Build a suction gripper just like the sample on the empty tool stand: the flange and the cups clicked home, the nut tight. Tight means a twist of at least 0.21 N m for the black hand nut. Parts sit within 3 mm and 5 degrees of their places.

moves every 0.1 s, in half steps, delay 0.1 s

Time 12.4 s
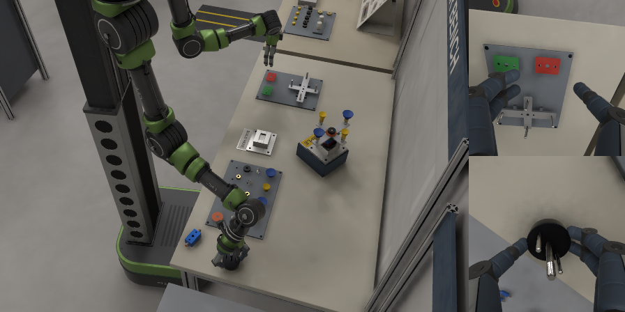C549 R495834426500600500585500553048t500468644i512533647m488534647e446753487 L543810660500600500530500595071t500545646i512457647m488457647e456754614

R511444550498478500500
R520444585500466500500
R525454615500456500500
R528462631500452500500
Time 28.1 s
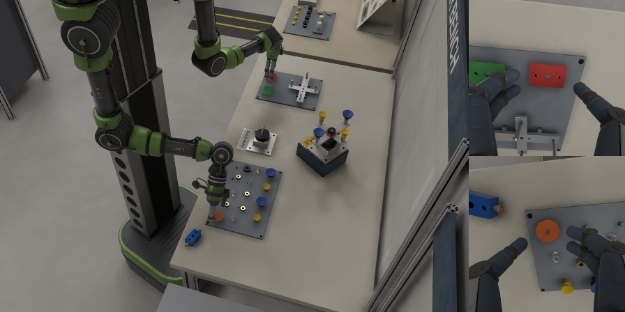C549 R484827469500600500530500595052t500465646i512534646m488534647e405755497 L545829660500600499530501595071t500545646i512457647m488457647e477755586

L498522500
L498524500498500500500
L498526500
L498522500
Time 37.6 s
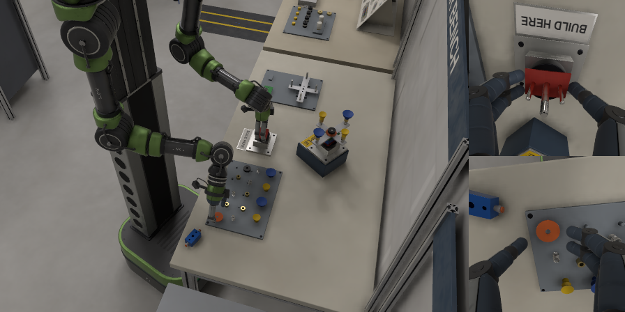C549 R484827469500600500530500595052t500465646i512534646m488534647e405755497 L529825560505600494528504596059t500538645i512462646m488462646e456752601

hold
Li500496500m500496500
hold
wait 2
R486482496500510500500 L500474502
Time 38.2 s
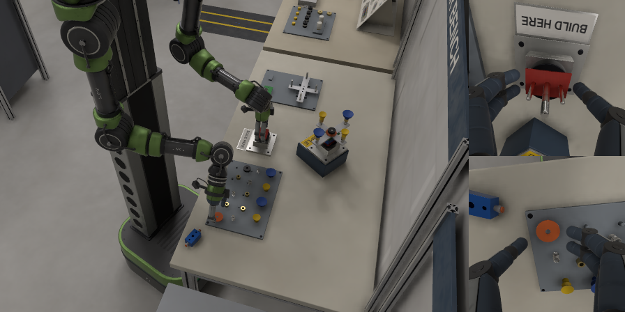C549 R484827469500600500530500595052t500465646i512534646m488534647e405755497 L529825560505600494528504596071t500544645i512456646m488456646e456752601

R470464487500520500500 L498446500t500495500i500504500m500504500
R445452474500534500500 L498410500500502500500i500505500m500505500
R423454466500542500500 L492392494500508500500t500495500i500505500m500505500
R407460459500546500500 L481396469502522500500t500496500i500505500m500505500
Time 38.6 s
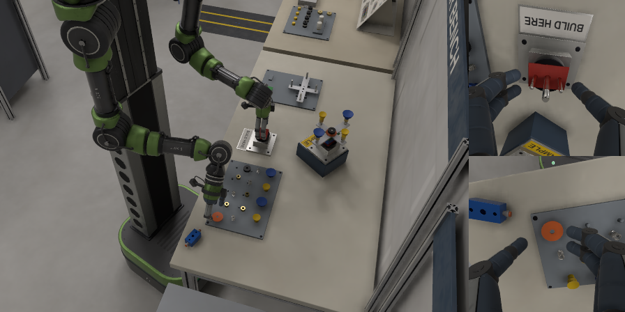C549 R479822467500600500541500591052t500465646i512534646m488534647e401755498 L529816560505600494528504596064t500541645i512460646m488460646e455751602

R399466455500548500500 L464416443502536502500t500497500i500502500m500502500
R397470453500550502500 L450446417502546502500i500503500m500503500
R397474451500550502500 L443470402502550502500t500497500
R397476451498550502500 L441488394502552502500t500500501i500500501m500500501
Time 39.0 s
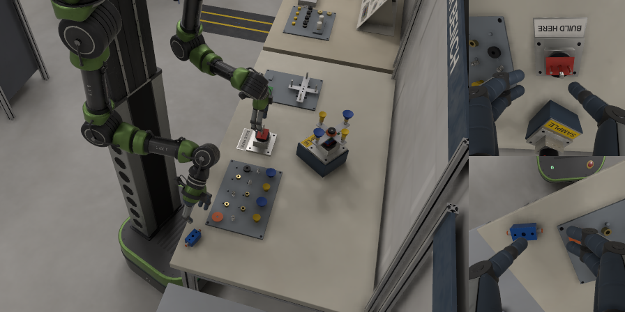C549 R465817461501600500561499579052t500465646i512534646m488534647e394754502 L525804553504600495543503590058t500538645i512463646m488463646e458751605

R395478453498550502500 L439498392500552502500i500501500m500501500
R395480453498550502500 L437504392500552502500t500501500
R393482453500550502500 L435508392500552502500
R393484451500550502500 L435512392500552502500
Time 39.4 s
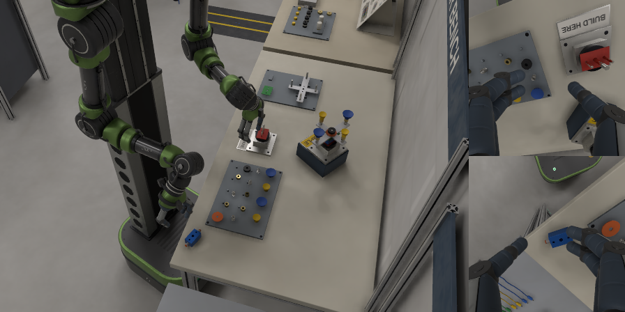C549 R446813452501600500583499556052t500465646i512534646m488534647e390752511 L514803534502600495569502572056t500537646i512464647m488464647e469753603

R395484451500548502500 L435516392500552502500
R395486451498548502500 L437518392500552500500
R395486451498548502500 L437518392502552500500
R393488451498550502500 L437520392502552500500
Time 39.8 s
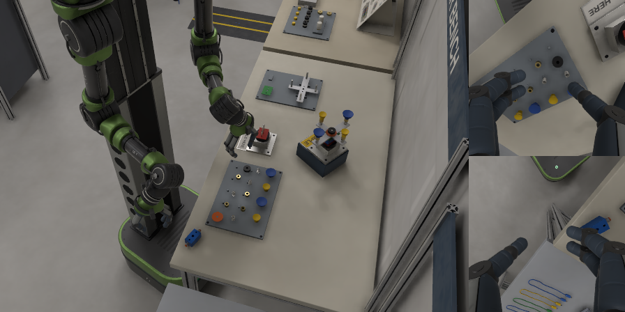C549 R432811445501600501594499535052t500465646i512534646m488534647e392752516 L505805519500600496585502553056t500537645i512464646m488464646e474754597

R393488451500550502500 L437520394502550502500
R393490451500550502500 L437522394500550502500
R393492451500550502500 L439522394500550500500
R395494451498548502500 L439524394500552500500
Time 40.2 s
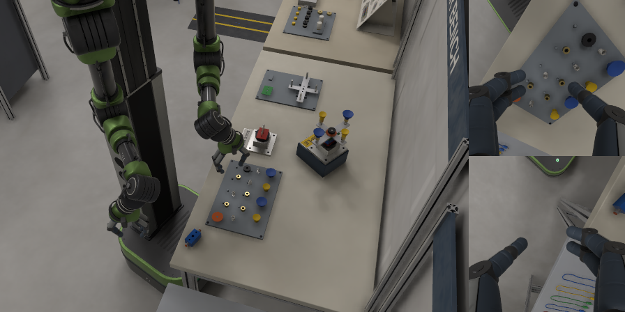C549 R415809437501600500600499508052t500465646i512534646m488534647e400752518 L495808502499600498596501527056t500537645i512464646m488464646e476755584

R399496453498548502500 L439524396500552500500
R409500458500542502500 L439526396500552500500
R423504464500536502500 L439528398500550500500
R445510474500524502500 L439530398500550500500
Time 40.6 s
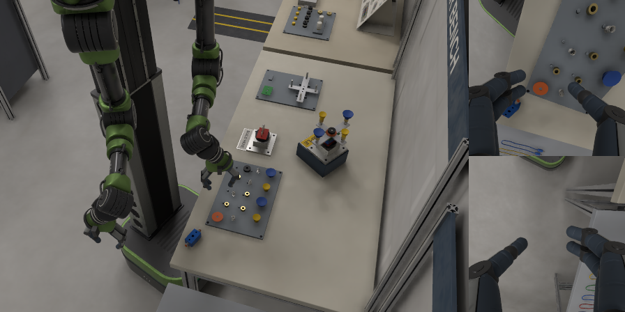C549 R399808429501600500598499481052t500465646i512534646m488534647e407754512 L485812485499600499600501498056t500537645i512464646m488464646e475754572

R464514485500516502500 L439530398500552500500
L439532400498552500500
R492506500 L441534402498552500500
L442538408498548500500
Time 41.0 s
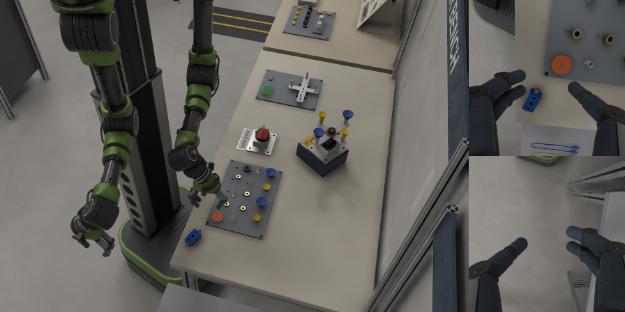C549 R391810426500600501595500470052t500465646i512534646m488534647e409755507 L475818468500600500595501470056t500537645i512464646m488464646e472751558

L448540415498544500500
L458540431498538500500
L469536449498530500500
L483530472498520500500
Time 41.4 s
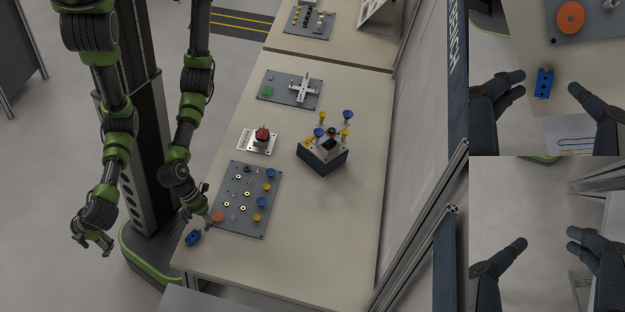C549 R391811426500600500595500469052t500465646i512534646m488534647e409755506 L467824453500600500585500447056t500537645i512464646m488464646e468746544

L490522488
L498514498
hold
hold
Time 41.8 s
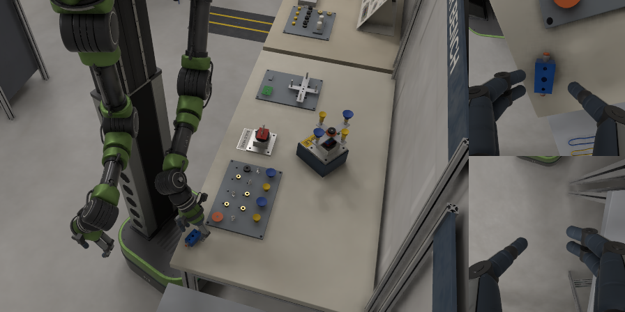C549 R391811426500600500595500469052t500465646i512534646m488534647e409755507 L464829449500600500580500440056t500537645i512464646m488464646e467743539

hold
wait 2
R502498504 L500498504
L500498506
hold
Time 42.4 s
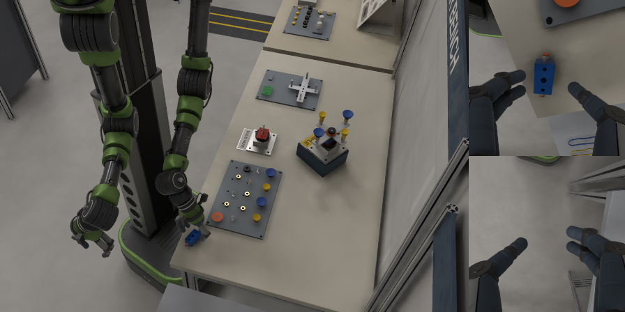C549 R391811425500600500595500469052t500465646i512534646m488534647e409755506 L464829449500600500580500440056t500537645i512464646m488464646e467743540

hold
hold
hold
L498502502
L496506502
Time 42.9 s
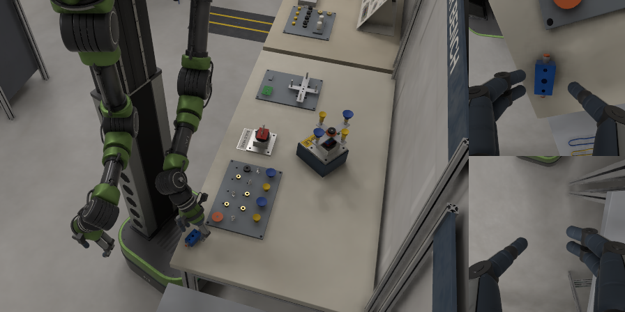C549 R391811426500600500595500469052t500465646i512534646m488534647e409755507 L464829449500600500580500440056t500537645i512464646m488464646e467743540

L492508502
R500498504 L492510502
L494514502
L496518502
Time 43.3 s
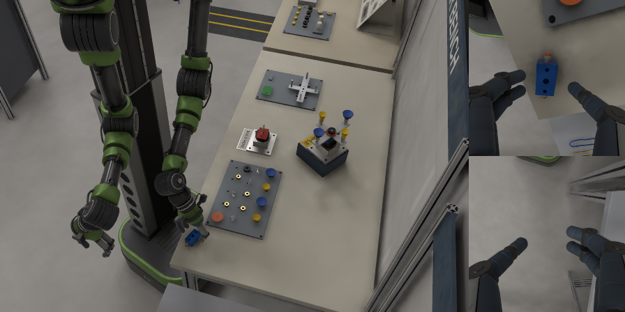C549 R391811426500600500595500469052t500465646i512534646m488534647e409755507 L463830449500600500580500440056t500537645i512464646m488464646e466743539

L498522502
L500524502500500500500
L500522504
L500518504
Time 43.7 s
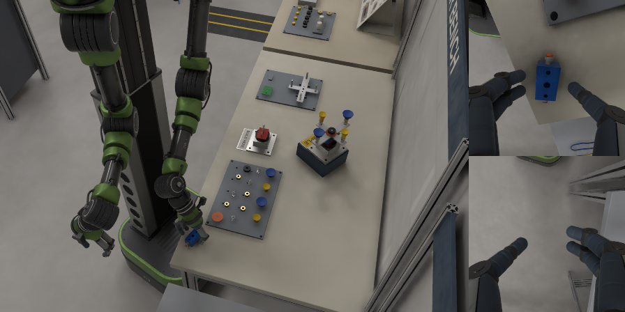C549 R391811426500600500595500469052t500465646i512534646m488534647e409755507 L463834449500600500580500440056t500537645i512464646m488464646e465741537

L500512502
L500508502
hold
hold
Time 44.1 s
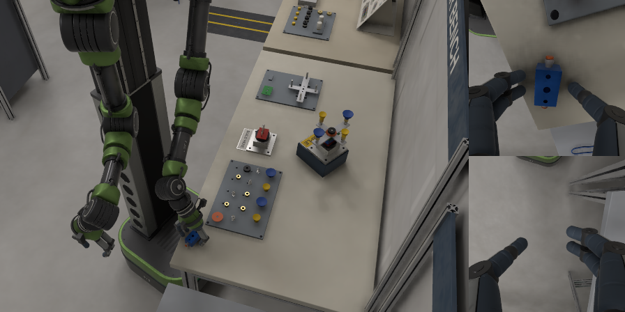C549 R391811426500600500595500469052t500465646i512534646m488534647e409755507 L463836449500600500580500440056t500537645i512464646m488464646e465740535

hold
Lt500496500i500504500m500504500
Lt500488500i500512500m500512500
Lt500488500i500512500m500512500
Lt500488500i500512500m500512500
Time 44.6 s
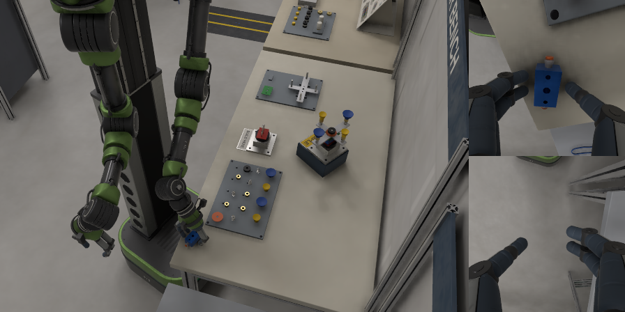C549 R391811426500600500595500469052t500465646i512534646m488534647e409755507 L463837449500600500580500440043t500531646i512471647m488470647e465740535

Lt500488500i500512500m500512500
Lt500494498i500504499m500504499
Lt500489496i500509497m500509497
Lt500481491i500514494m500514494
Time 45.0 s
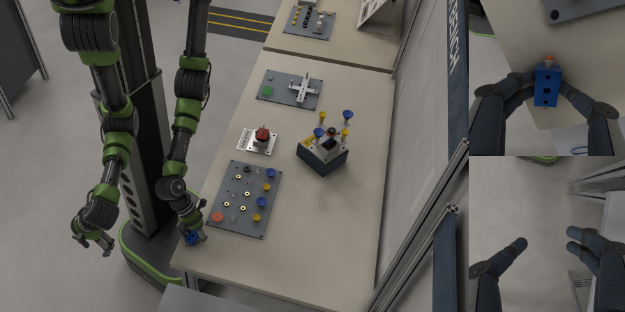C549 R391811426500600500595500469052t500465646i512534646m488534647e409755507 L463837449500600500580500440026t500522646i512478647m488478647e465740535

Lt500480491i500516494m500515494
Lt500480492i500517494m500516494
Lt500481493m500517494
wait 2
L500476502
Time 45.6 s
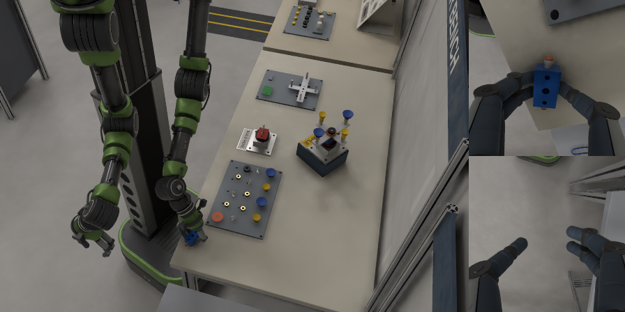C549 R391811426500600500595500469052t500465646i512534646m488534647e409755507 L463837449500600500580500440024t500520644i512479646m488479646e465740535

L500452502
L500428502
L498420504
L500432504
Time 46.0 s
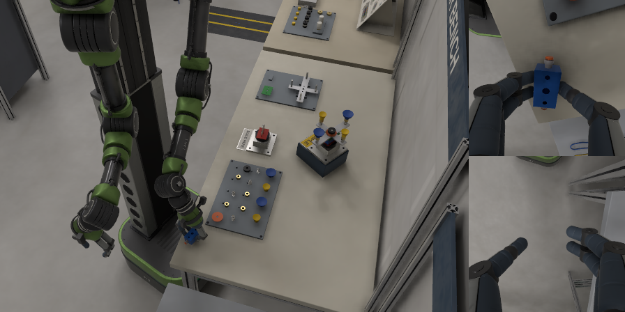C549 R391811426500600500595500469052t500465646i512534646m488534647e409755507 L463830449500600500580500440024t500520644i512479646m488479646e466743540

L498450504
L500472502
hold
hold
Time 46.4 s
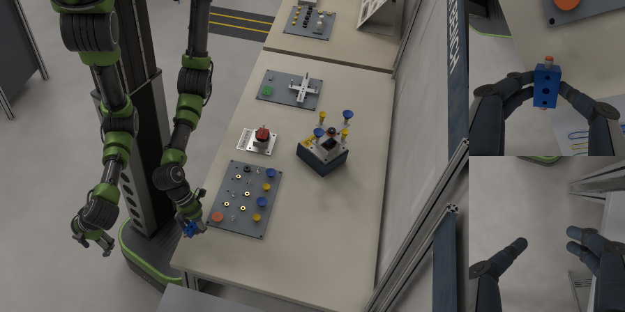C549 R391811426500600500595500469052t500465646i512534646m488534647e409755507 L463822449500600500580500440024t500520644i512479646m488479646e467744542

hold
hold
B499500505
B498500518
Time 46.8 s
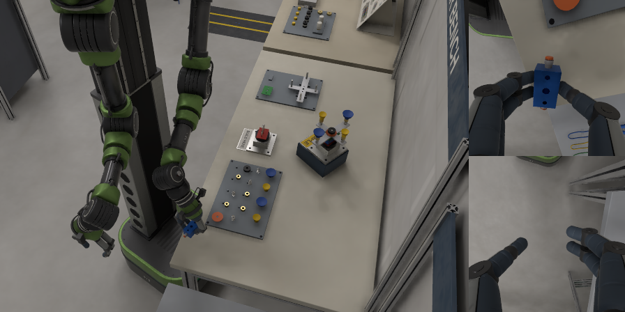C549 R391811426500600500595500470052t500465646i512534646m488534647e409755507 L463822449500600500580500440024t500520644i512479646m488479646e467744542

B496500536
B494499553
B492499562
B492499564
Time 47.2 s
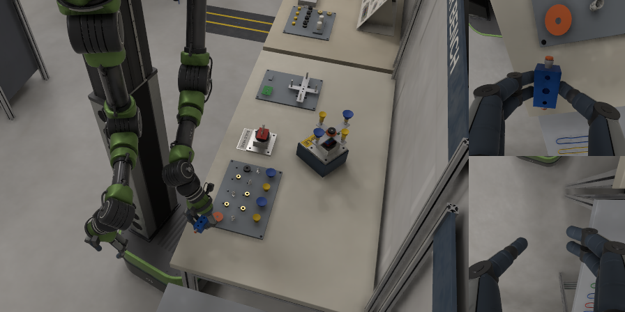C549 R407811423500600500598500483052t500465646i512534646m488534647e413755506 L475822456500600500587500451024t500520644i512479646m488479646e466744549

B493500559
B494500547
B497500529
hold
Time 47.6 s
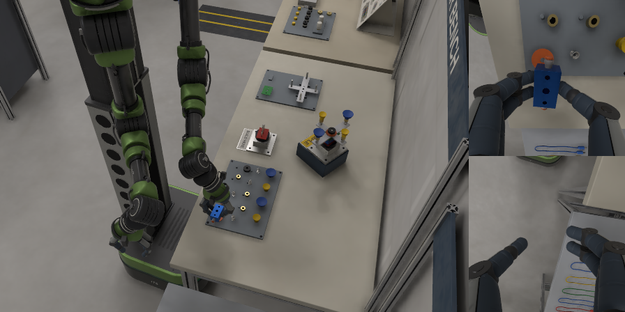C549 R422811424500600500600500496052t500465646i512534646m488534647e417755506 L485822465500600500593500463024t500520644i512479646m488479646e464744555

hold
hold
hold
hold
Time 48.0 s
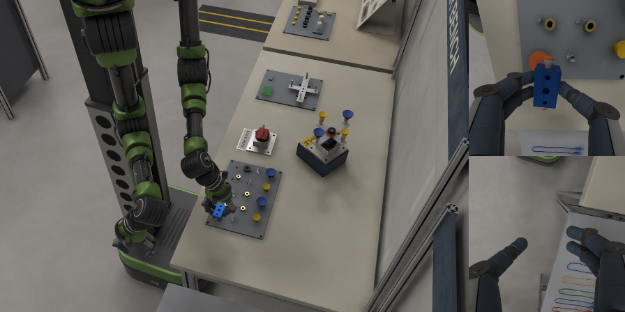C549 R423811423500600500600500496052t500465646i512534646m488534647e418755506 L486822465500600500593500464024t500520644i512479646m488479646e464744555

hold
L500476508
L506454516
L519438545500498500500
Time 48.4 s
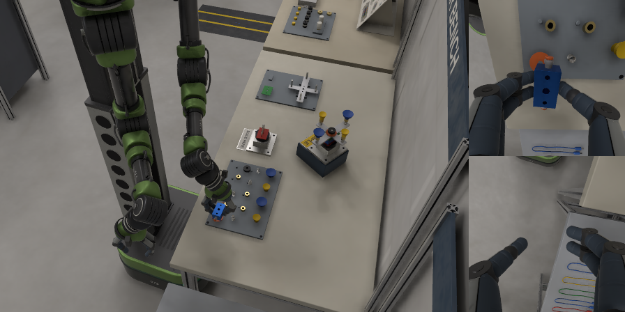C549 R423811423500600500600500496052t500465646i512534646m488534647e418755506 L486819466500600500593500464024t500520644i512479646m488479646e464745557

L534438577
L545450607t500482494
L553460623500496500500
L554468632
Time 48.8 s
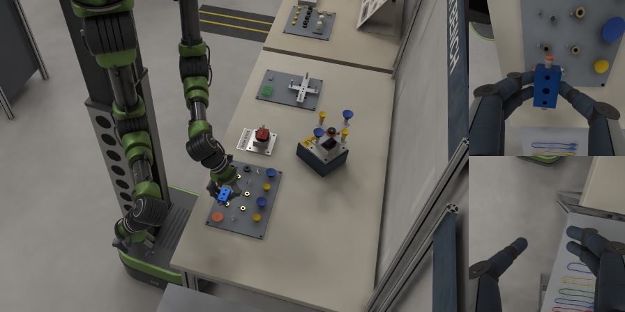C549 R423811423500600500600500496052t500465646i512534646m488534647e418755506 L492811480500600500594500465024t500521645i512479646m488479646e465751572

L556474634500496500500
L556480634
L556484634502496500500
L556486634
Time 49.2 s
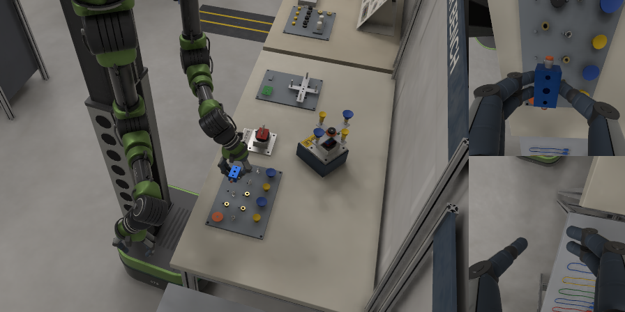C549 R423811423500600500600500496052t500465646i512534646m488534647e418755506 L501807498500600499594500466024t500521645i512479646m488479646e464754586

L556486634
L556488634500498498500
L556490636500496498500
L556494636
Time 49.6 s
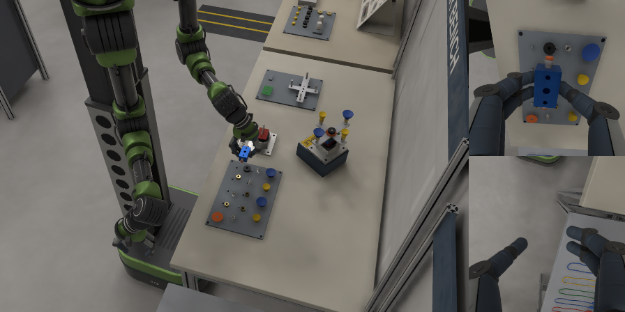C549 R423811423500600500600500496052t500465646i512534646m488534647e418755506 L510805519499600500595500468024t500521645i512479646m488479646e460755602

L556494634500496498500
L556496632
L555498628502496498500
L551502619
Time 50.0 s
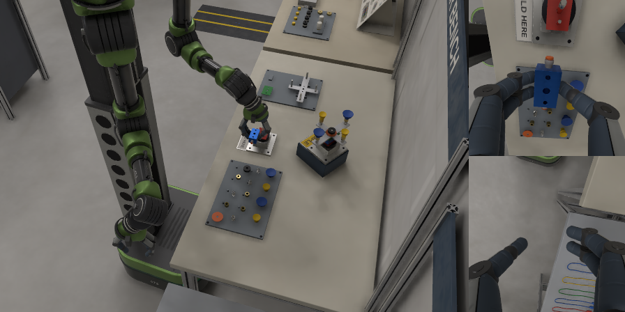C549 R423811423500600500600500496052t500465646i512534646m488534647e418755506 L521805543500600499595500470024t500521645i512479646m488479646e448753614

L545506605
L536508585500498500500
L526512565
L517514540
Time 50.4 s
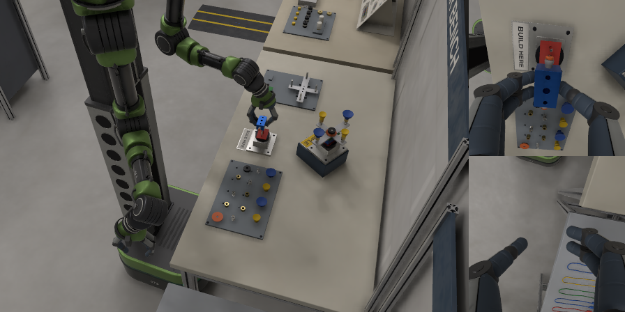C549 R423811423500600500600500496052t500465646i512534646m488534647e418755506 L527806557500600499596500471024t500521645i512479646m488479646e442752614

L507514522
L502510510
hold
hold
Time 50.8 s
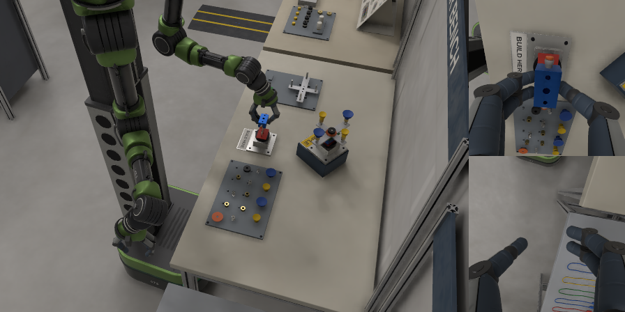C549 R423811423500600500600500496052t500465646i512534646m488534647e418755506 L529808561499600500596500471024t500521645i512479646m488479646e440751613

hold
L500500500502500498500
L502502498502502498500
L502504498
L500506498
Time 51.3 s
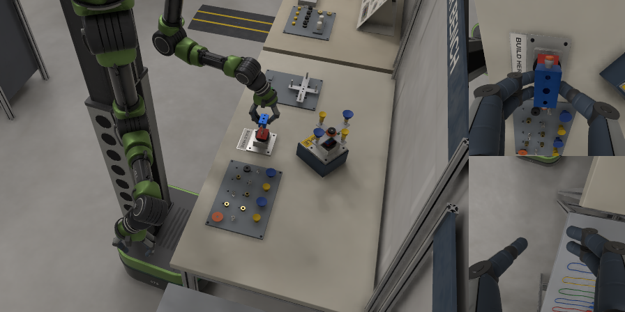C549 R423811423500600500600500496052t500465646i512534646m488534647e418755506 L529808561500600500596500471024t500521645i512479646m488479646e440751613

L498506500
L498508502
L498506502
L498506502
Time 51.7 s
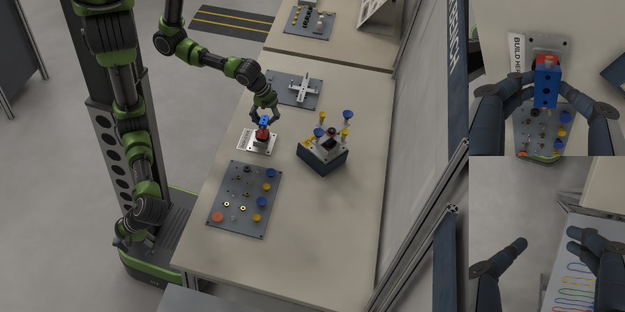C549 R423811423500600500600500496052t500465646i512534646m488534647e418755506 L529809560500600501595500470024t500521645i512479646m488479646e440752613

hold
hold
hold
hold
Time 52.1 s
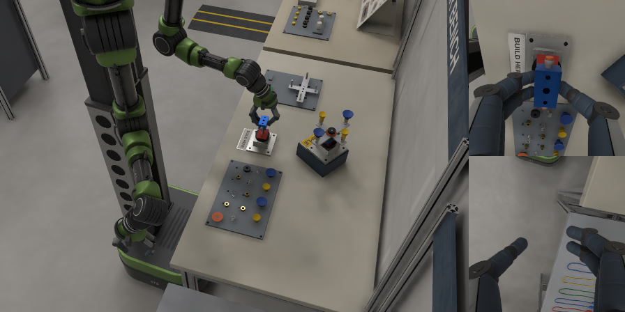C549 R423811423500600500600500496052t500465646i512534646m488534647e418755506 L529810560500600501595500470024t500521645i512479646m488479646e440752613

hold
L500506502
L500516502
L500528502
L500538502
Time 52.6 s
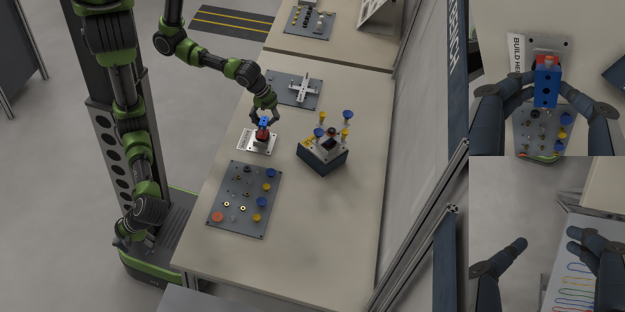C549 R423811423500600500600500496052t500465646i512534646m488534647e418755506 L529811560500600501595500470024t500521645i512479646m488479646e440752613

L500542502
L498546502
L500546502
L500538502
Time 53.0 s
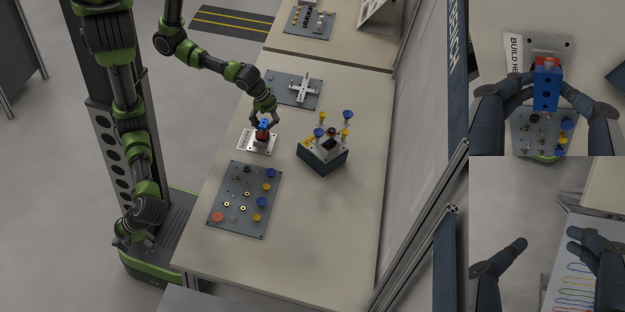C549 R422811423500600500600500496052t500465646i512534646m488534647e418754506 L529816560501600500595499470024t500521645i512479646m488479646e441752613

L500524502
L496512502t500492497i500505499m500504499
Lt500502501i500500501m500498501
Lt500507502i500496501m500495501
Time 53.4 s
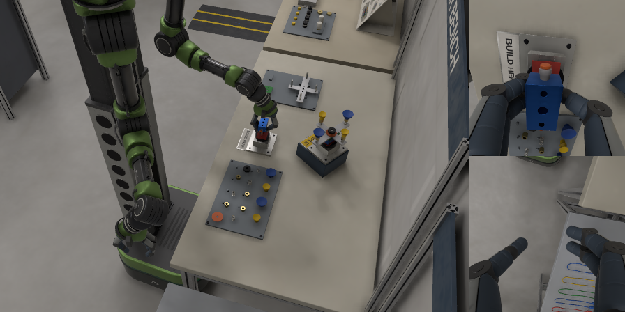C549 R423811423500600500600500496052t500465646i512534646m488534647e418755506 L529821560500600501595500470000t500508641i512491642m488492642e441752612

Lt500508502i500494501m500494502
Lt500507501i500493501m500493501
Lt500506501i500494501m500494501
Lt500516501i500485502m500485502
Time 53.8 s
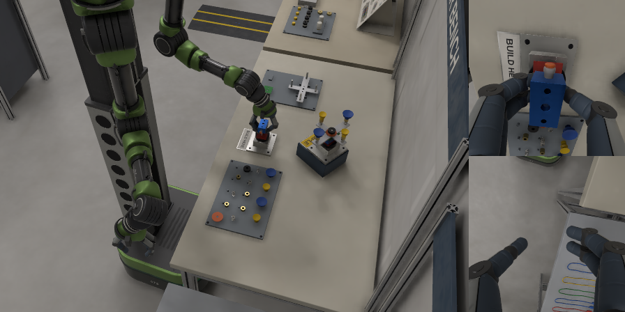C549 R423811423500600500600500496052t500465646i512534646m488534647e418755506 L529822560500600501595500470013t500517643i512486644m488487643e441752612

Lt500517501i500484502m500483502
Lt500512501i500483502m500483502
Lt500505501i500490501
Li500496501m500497501
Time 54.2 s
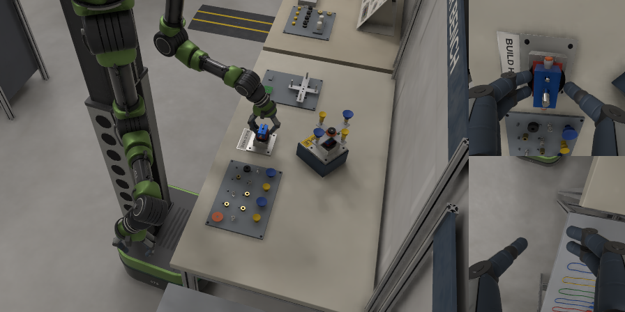C549 R423811423500600500600500496052t500465646i512534646m488534647e418755506 L529822560500600501595500470048t500533645i512468646m488468646e441752612

hold
Li500501500
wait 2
R514492512500490500500 L500474502t500509500i500492500m500491500
R531486527500478500500 L500452506500496500500t500511500i500490500m500489500
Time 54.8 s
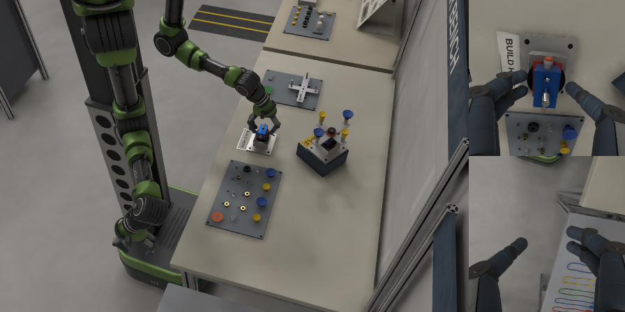C549 R423811423500600500600500496052t500465646i512534646m488534647e418755506 L529822560500600501595500470050t500534645i512466646m488467646e441752612

R555488544500466500500 L503446528500484500500
R569494556500458500500 L505460554500468500500i500495500
R576502562500454500500 L508480578500456500500
R580508566500452498500 L510492588500450500500
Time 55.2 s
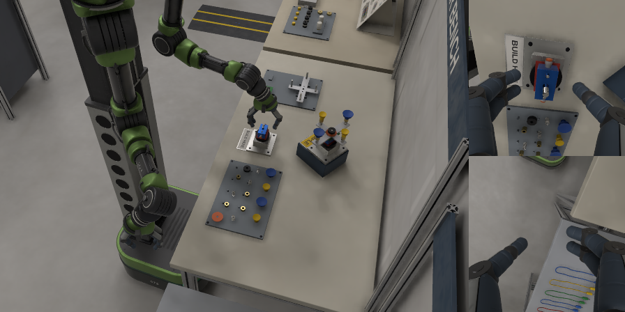C549 R432809430499600500599501515052t500465646i512534646m488534647e413754512 L530814565500600500598500480070t500544645i512457647m488457646e438751612

R580512566500450498500 L512500590500448500500
R582514564500450498500 L510504590502448500500
R580514564500450498500 L510508590502448500500
R582516564500452498500 L512508590502448500500
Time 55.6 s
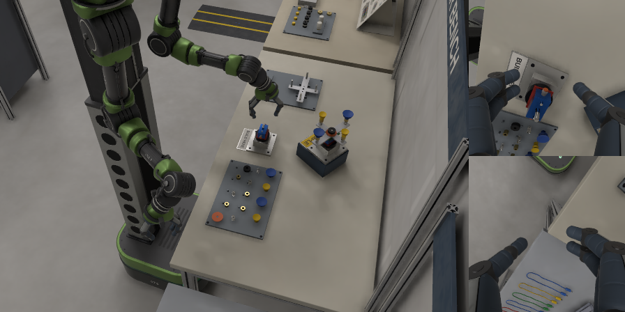C549 R443811439499600500593501538052t500465646i512534646m488534647e407752514 L531814578500600500600500505071t500545645i512457647m488456646e435751610

R580518564502452498500 L511510592502448500500
R582520564502452498500 L511510592502448500500
R582520564502450498500 L511512592502448500500
R582522564502450498500 L512512590502448498500
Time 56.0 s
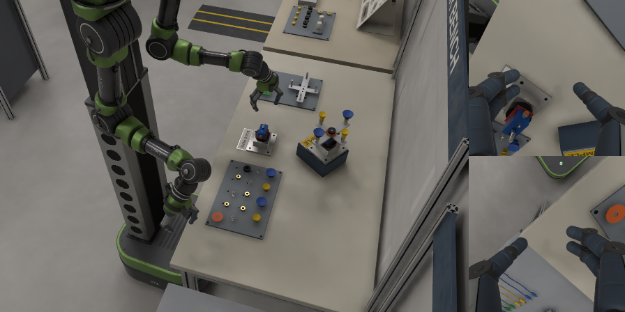C549 R456813449499600500579501561052t500465646i512534646m488534647e401752510 L533816592500600500594500533071t500545645i512457647m488456646e433751605

R580524564502450498500 L512514590502448498500
R580526562502452498500 L510514590502448500500
R578530562502452498500 L512514590500448500500
R576532560500452498500 L510516590500448500500
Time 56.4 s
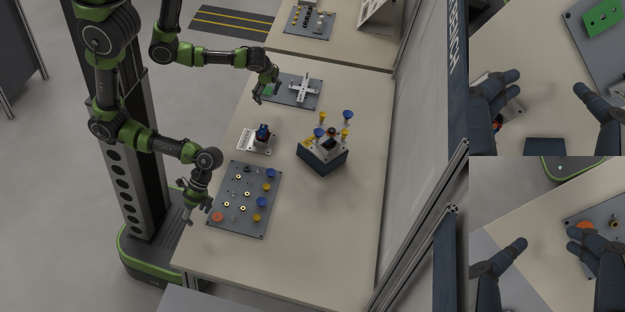C549 R469817459499600500559501580052t500465646i512534646m488534647e400753504 L535818607500600500581500559071t500545645i512457647m488456646e436752600

R567536554500456498500 L512518590502450500500
R555538544500462498500 L510520588502450500500
R537536529502474498500 L510524588502450500500
R520530517502484498500 L510526584502450500500
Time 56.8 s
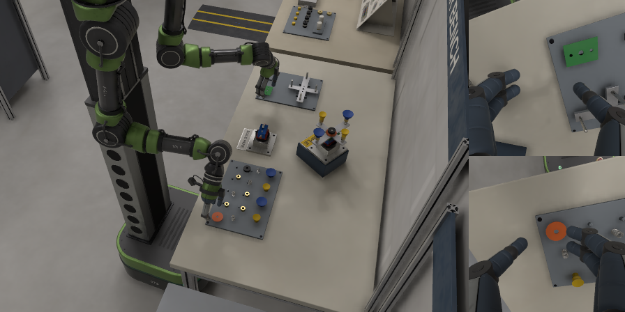C549 R481823468499600499538501593052t500465646i512534646m488534647e404754499 L537821621500600500561500579071t500545645i512456647m488456646e442753596

R508520508502492498500 L508528574502454500500
L506528560502460500500
L503526538502474500500
L501522522
